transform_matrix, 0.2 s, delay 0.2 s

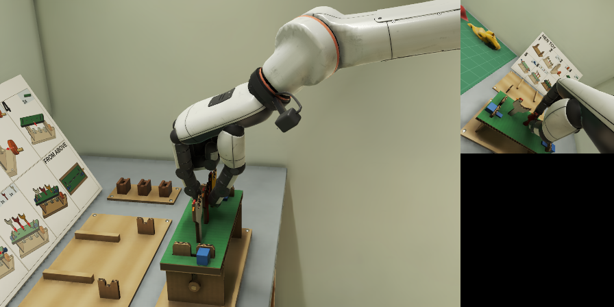R 547 -20 153, 11 -12 -99, 99 9 10, 0, tips 21 52 176, 23 78 179, 9 64 89, -14 61 79, -31 59 72. Base. Camera 301 630 534, 27 -87 -41, -96 -29 -1
matrix: -0.078 0.991 0.109 0.547 0.989 0.091 -0.121 -0.020 -0.130 0.099 -0.987 0.153; gripper: 0.000; thumb: 0.021 0.052 0.176; index: 0.023 0.078 0.179; middle: 0.009 0.064 0.089; ring: -0.014 0.061 0.079; little: -0.031 0.059 0.072
base: 0.000 0.000 0.000

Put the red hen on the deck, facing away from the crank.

gripper: 0.015; thumb: 0.021 0.039 0.176; index: 0.021 0.093 0.178; middle: 0.009 0.063 0.095; ring: -0.014 0.059 0.084; little: -0.031 0.057 0.077
